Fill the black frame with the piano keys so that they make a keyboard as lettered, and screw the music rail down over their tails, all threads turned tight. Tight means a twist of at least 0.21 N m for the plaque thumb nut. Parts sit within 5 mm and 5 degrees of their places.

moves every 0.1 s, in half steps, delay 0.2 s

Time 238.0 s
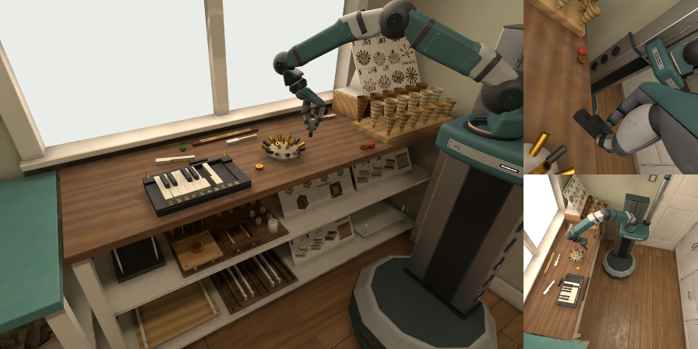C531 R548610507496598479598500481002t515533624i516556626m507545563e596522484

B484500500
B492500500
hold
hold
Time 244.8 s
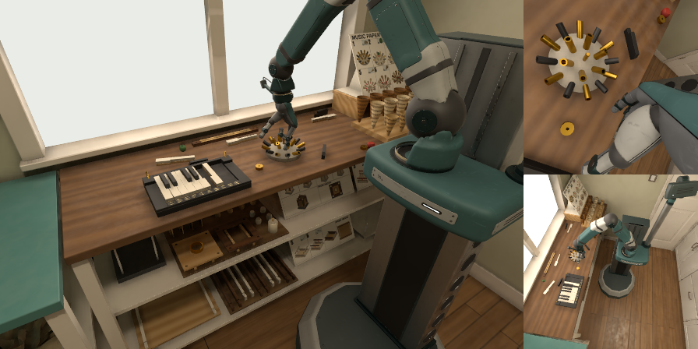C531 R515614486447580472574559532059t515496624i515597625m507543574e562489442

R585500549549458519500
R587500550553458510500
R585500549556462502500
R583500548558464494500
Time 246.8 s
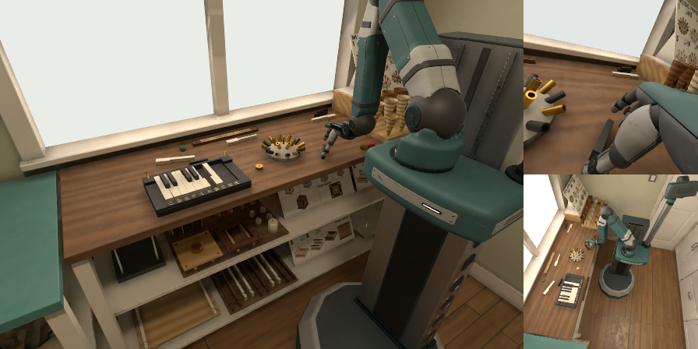C531 R560634512460589524521484596059t515496624i515597625m507543574e578506471

hold
hold
Rt500506500i500493500
Rt500512500i500487500
Rt500509500i500492500
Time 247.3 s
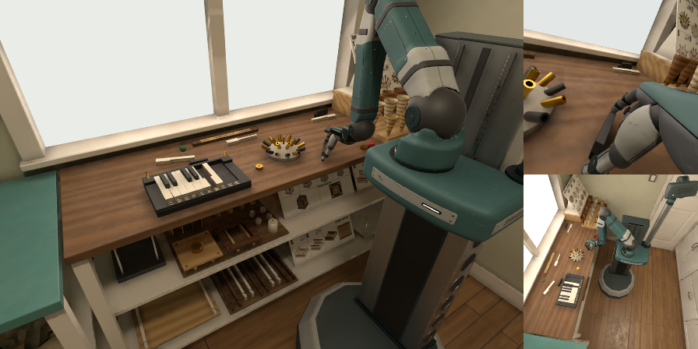C531 R560637511460589524521484596059t515496624i515597625m507543574e577508473

Ri500496500m500500499
Rt500507500i500493500m500500497
Rt500508500i500491500
Rt500509500i500490500m500500497
Rt501510500m500500497
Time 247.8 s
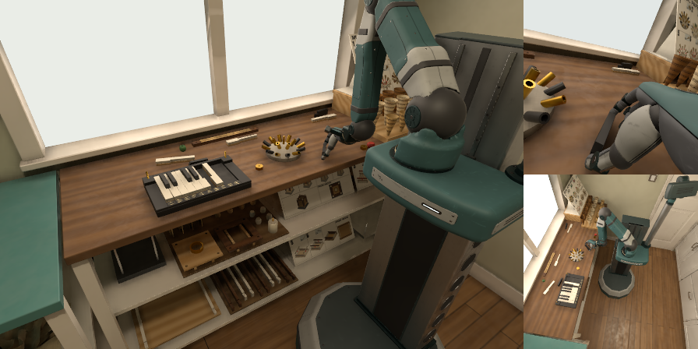C531 R560637511460589524521484596045t515505624i515587625m507543572e577508473

R500496500m500500497
R500478500m500500497
R498456499t500510500m500500497
R490432496500498500500
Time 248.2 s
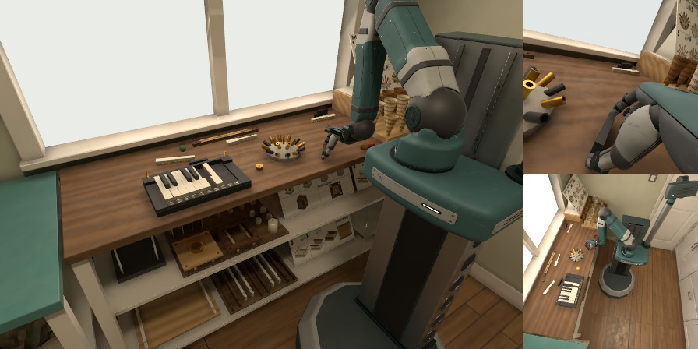C531 R560635511460589524521484596045t515505624i515587625m507543568e578506471

R478418491500494500500m500500497
R455422486500488500500
R432434481500480500500
R415452473500476500500m500501498
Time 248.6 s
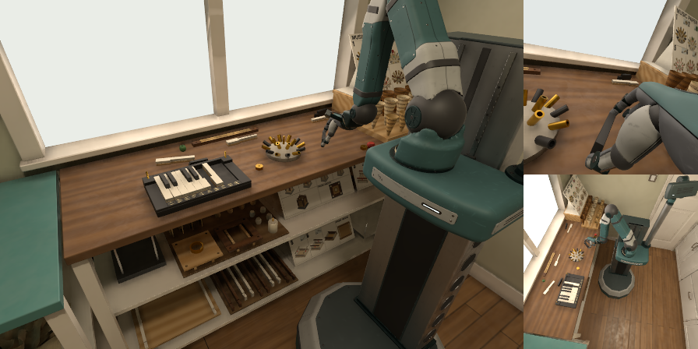C531 R555619510459588522517484597045t515505624i515587625m507544565e579492456

R409468464500474500500
R406480458500474500500
R406486455499474502500
R403492455499474502500
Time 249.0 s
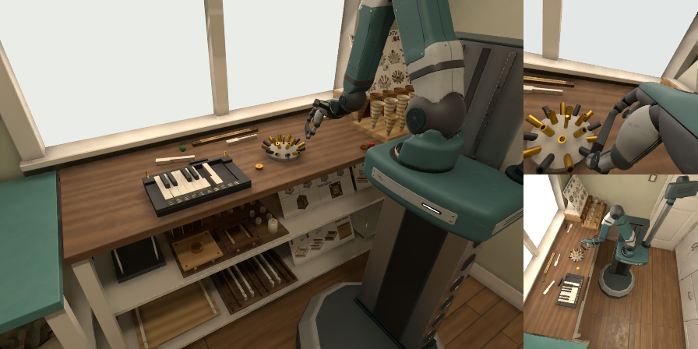C531 R536611502456589514498483599045t515505624i515587625m507544563e574486444

R400498456500474500500
R399500458500474500500
R399502458499474502500
R399500458499476502500
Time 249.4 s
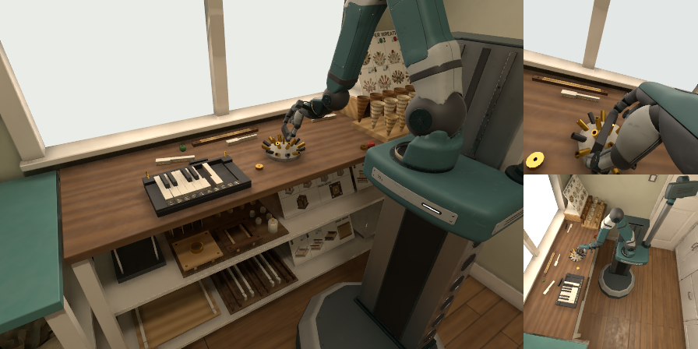C531 R516610493454589505479484596045t515505624i515587625m507545563e567486440

R399500458499476502500
R402502457500478500500
R402502457500478500500
R403500458499480502500
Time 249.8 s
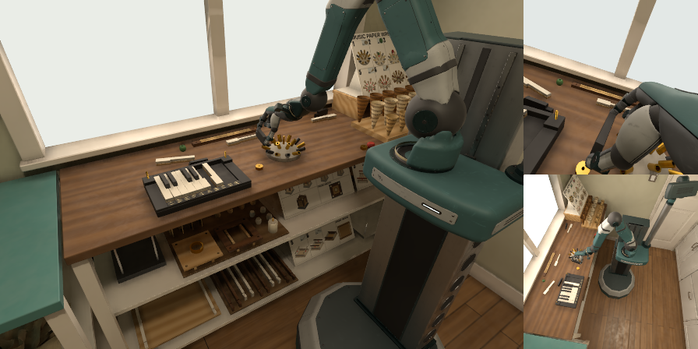C531 R495610485454589497463484591045t515505624i515587625m507545563e559488438

R407500460499482502500
R423502465500484500500
R440502474502488501500
R467500484
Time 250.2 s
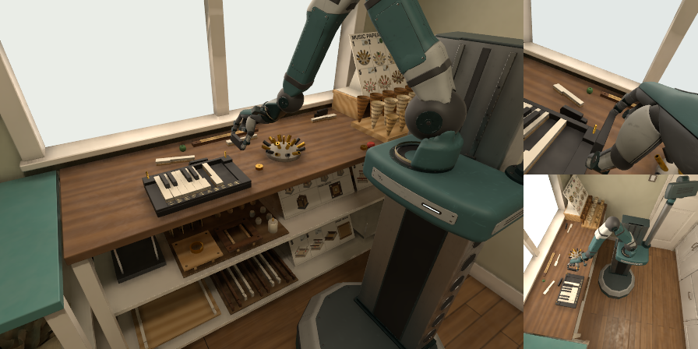C531 R477610477455589491451484586045t515505624i515587625m507545563e552492435

hold
hold
hold
hold
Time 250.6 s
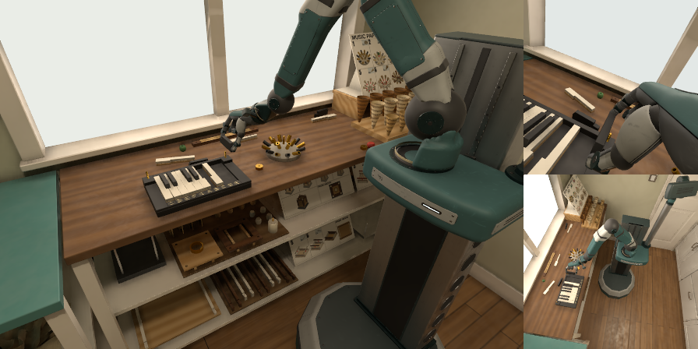C531 R472610475455589490449484584045t515505624i515587625m507545563e550492435

R500500500500500500500
R500500500
hold
R498500499
hold
R500500500
hold
B505500500
B517500500
B532500499
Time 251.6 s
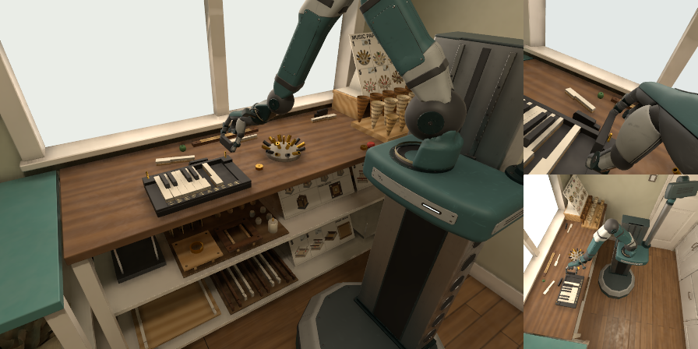C531 R472610474455589490449484584045t515505624i515587625m507545563e549493434

B543500498
B545500498
B538500499
B524500499
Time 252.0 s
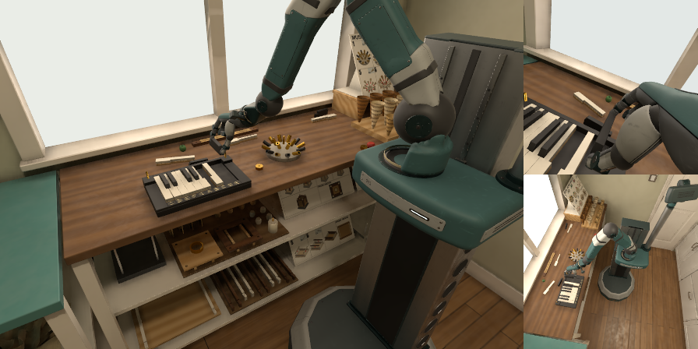C531 R460610467455589490449484584045t515505624i515587625m507545563e535493426

hold
hold
hold
hold
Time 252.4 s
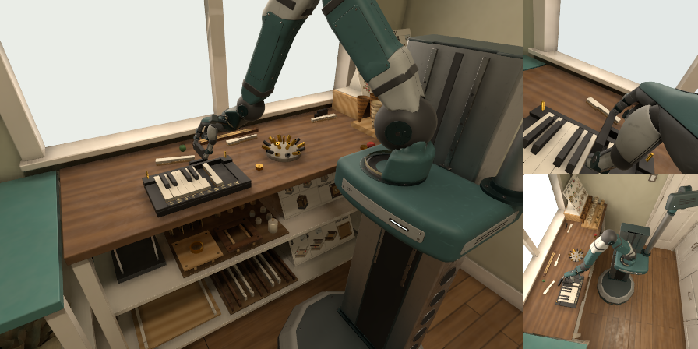C531 R453610463455589490449484584045t515505624i515587625m507545563e530493423

hold
Rt499510500i501491500
hold
hold
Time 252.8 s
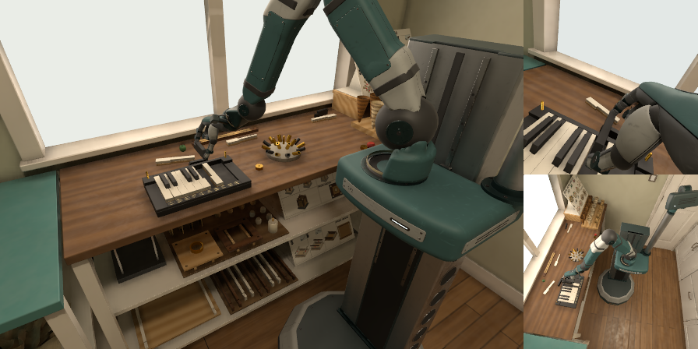C531 R453610463455589490449484584045t515505624i515587625m507545563e530493423

R498524499
R498548499
R497554501
R499546502
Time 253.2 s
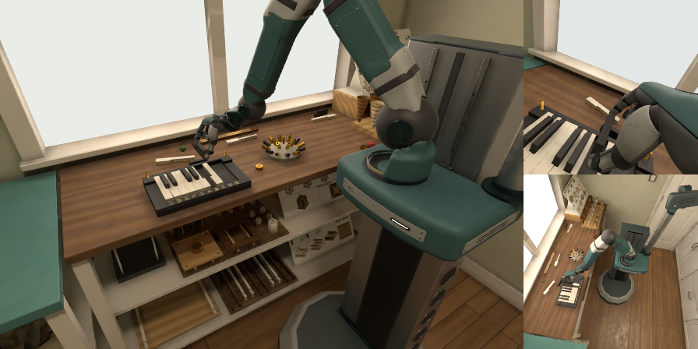C531 R453613463455589490449484584045t514506624i515587625m507545563e527496425

R501526498
R501510498t502510500
hold
hold
